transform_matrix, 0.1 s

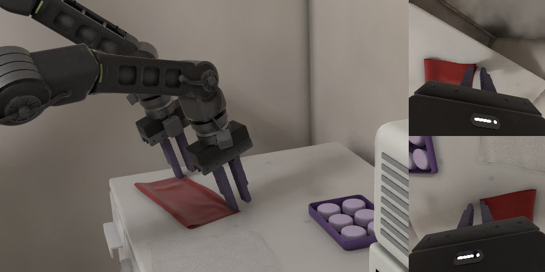R 736 5 869, 28 7 -96, -93 -24 -28, 20. L 677 204 869, 28 7 -96, 93 24 28, 20. Camera 400 -1142 1413, 22 92 -33, 96 -26 -7
right matrix: 0.249 -0.928 0.275 0.736 -0.968 -0.239 0.070 0.005 0.001 -0.284 -0.959 0.869; gripper: 0.020
left matrix: -0.251 0.928 0.275 0.677 0.968 0.241 0.070 0.204 -0.001 0.284 -0.959 0.869; gripper: 0.020

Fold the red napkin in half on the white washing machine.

right matrix: 0.250 -0.923 0.293 0.739 -0.968 -0.237 0.080 0.004 -0.004 -0.303 -0.953 0.868
left matrix: -0.253 0.922 0.294 0.679 0.968 0.242 0.074 0.204 -0.003 0.303 -0.953 0.867
